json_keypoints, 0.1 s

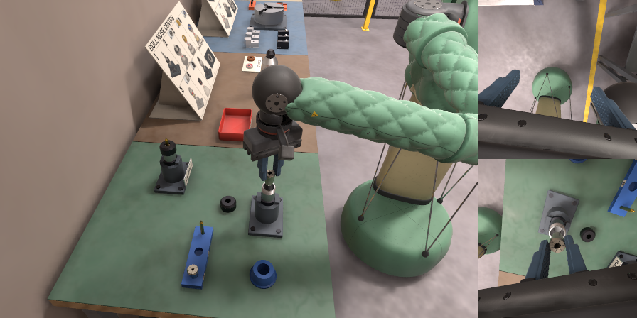R 759 -532 165, 0 0 -100, 70 -72 0, 24. L 636 78 278, 0 0 -100, 0 -100 0, 110. Camera 1250 -420 677, -68 -26 -69, -35 94 -1
{"right": {"points": [759.5, -532.0, 285.3, 743.7, -516.5, 165.3, 774.2, -548.0, 165.2]}, "left": {"points": [636.4, 77.5, 398.2, 636.2, 12.5, 278.1, 636.2, 142.5, 278.2]}}

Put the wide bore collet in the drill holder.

{"right": {"points": [759.7, -531.1, 283.3, 752.2, -524.2, 163.3, 766.1, -538.5, 163.3]}, "left": {"points": [636.1, 77.5, 398.3, 636.0, 12.7, 278.2, 636.0, 142.7, 278.4]}}
